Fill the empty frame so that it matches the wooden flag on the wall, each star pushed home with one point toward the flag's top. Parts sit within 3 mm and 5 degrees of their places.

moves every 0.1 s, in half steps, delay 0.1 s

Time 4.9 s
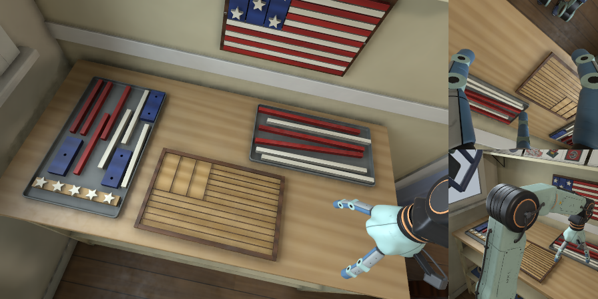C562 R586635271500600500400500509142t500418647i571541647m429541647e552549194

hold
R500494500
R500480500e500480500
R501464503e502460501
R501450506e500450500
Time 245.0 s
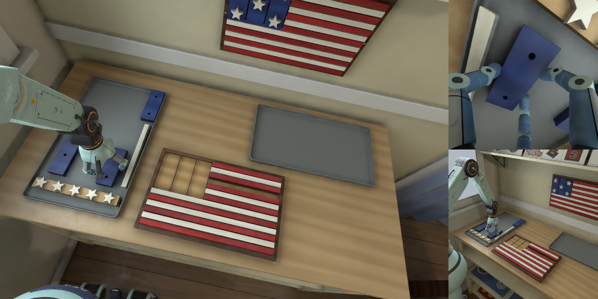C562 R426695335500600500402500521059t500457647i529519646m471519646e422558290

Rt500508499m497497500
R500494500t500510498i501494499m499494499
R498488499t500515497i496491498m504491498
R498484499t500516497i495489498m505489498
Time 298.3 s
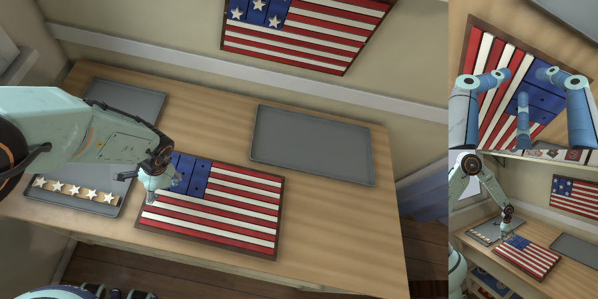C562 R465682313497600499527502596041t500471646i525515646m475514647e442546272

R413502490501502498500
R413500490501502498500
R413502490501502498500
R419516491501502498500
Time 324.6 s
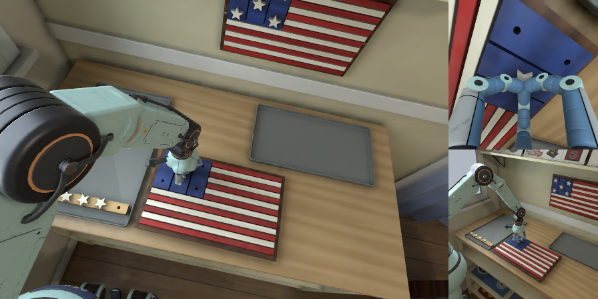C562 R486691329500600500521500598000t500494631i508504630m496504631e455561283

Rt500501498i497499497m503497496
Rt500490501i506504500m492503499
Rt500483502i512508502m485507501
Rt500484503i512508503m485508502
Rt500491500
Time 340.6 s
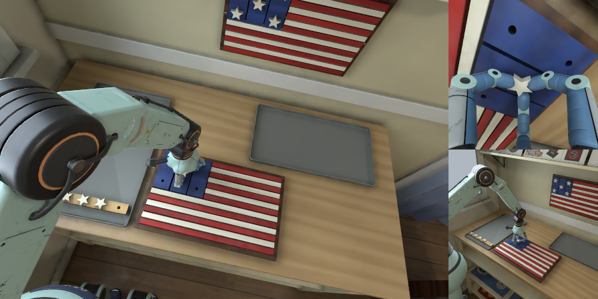C562 R486694330500600500524500597020t500479633i513508632m486509632e455563284

R500502500
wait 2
R500502500500502500500
R500502500500504500500
hold
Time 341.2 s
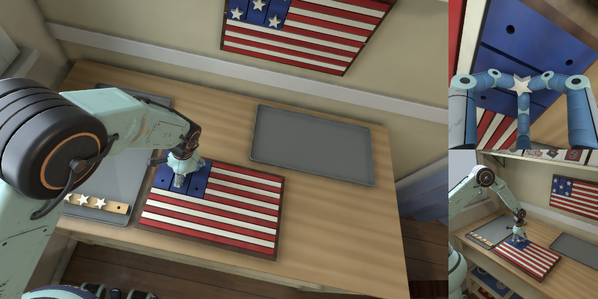C562 R486694330500600500526500597020t500479632i513508632m486509632e455564285

hold
Ri500498500m499498500
Rt500501500i500499500m500499500
Rt500499500i501501500m499501500
Rt500496500i503502500m497502500
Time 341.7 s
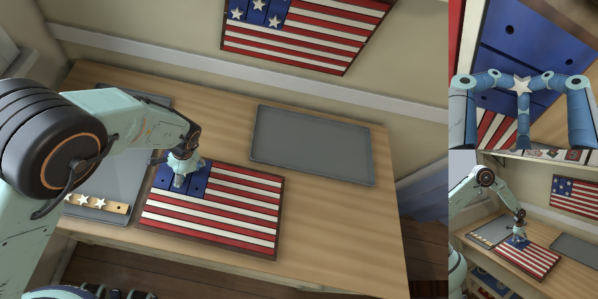C562 R486694330500600500526500596020t500479632i513508632m486509632e455564285

Rt500495500i504502500m496502500
hold
R502500501i503501500
Rt500498500i502501500
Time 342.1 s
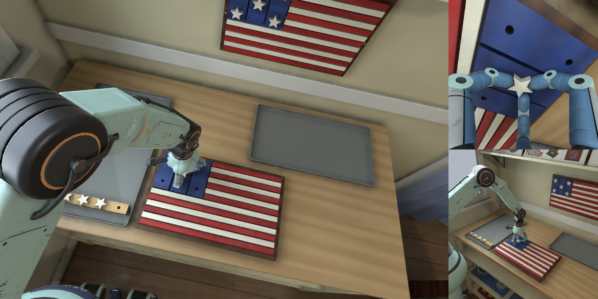C562 R486694330500600500526500596027t500475632i516510632m482511632e455564285

hold
R500500500
R500498500
R498494499t500501500
R499488497t500502500i502501500m498501500
R498486496t500502501i502501501
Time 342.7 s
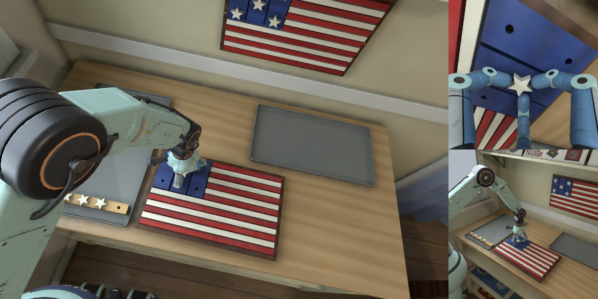C562 R486693330500600500526500596030t500473632i518511632m482511632e455563284

R498488496t500502501i502501501m498501501
R498492499
hold
R500500500
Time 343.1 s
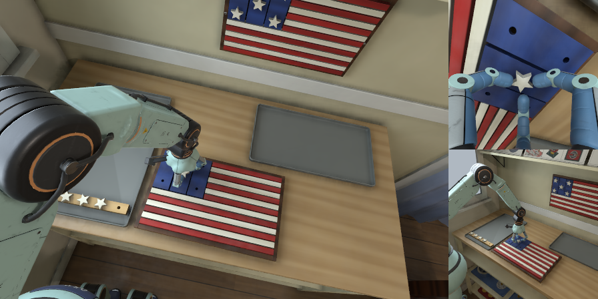C562 R486691329500600500526500596031t500476633i520512633m480512633e454562283

Ri501500500
Rt500505500i496497500m504497500
R499500497503500499500
R499502497t500505500i495498500m504497500
Rt500504500i495498500m505497500
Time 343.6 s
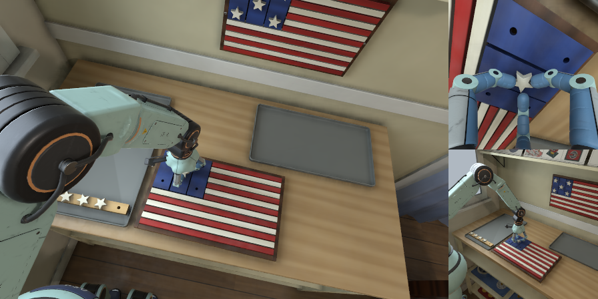C562 R486691329500600501526499596022t500481633i517509633m483510633e454561283

R498502499t500503500i495498500
R498504499t500504500i496497500m505497500
R500508500t500504500i496497500m505497500
R500510500t500504500i496497500m505497500
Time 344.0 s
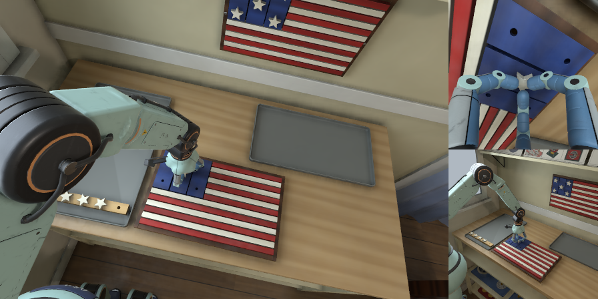C562 R486691329500600501526499596011t500486632i511507632m488507632e455561283

R500514500t500504500i496498500m504498500
R500520500t500503501i496498501m504498501
R500524500t500503501i497498501m503498501
R500528500i497498502m503498502
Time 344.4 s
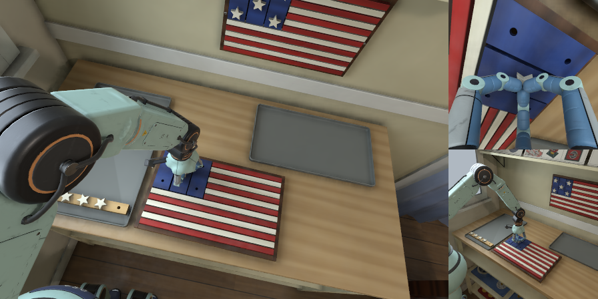C562 R486692329501600502526498596001t500490631i507504631m493504631e455562283

R500532500t500502502
R499538497t500502502i501501502
R499544497m503499502
R499548497t500502502m499501502
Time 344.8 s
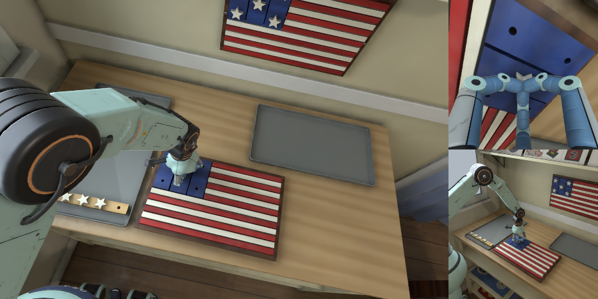C562 R486692329501600502526498596000t500493630i508503630m494504630e455562283

R498552499t500501503i502502503
R497552498496500502500i502503503m497501503
R498550499t500498504i503503504m496502504
Rt500497503i500500502m500499502
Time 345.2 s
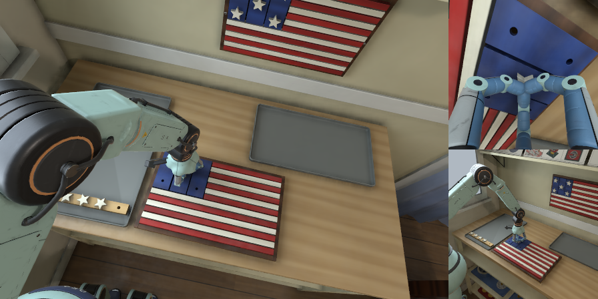C562 R486693329501600502526498596000t500495627i509505627m493505627e455563284

Rt500499502i496498500m503497500
R497544501t500502502i493496499m506495499
R498534499
R498522499
